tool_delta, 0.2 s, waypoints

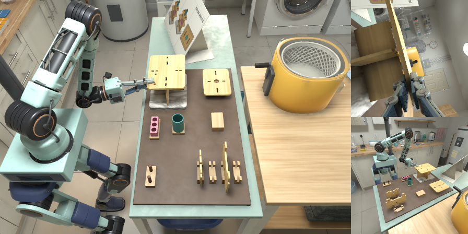R -149 807 808, 97 -3 24, -2 -100 -1, 8. Base. Camera 953, -4 79 61, 100 5 0

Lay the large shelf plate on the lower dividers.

R500499500500500500492 B500500500
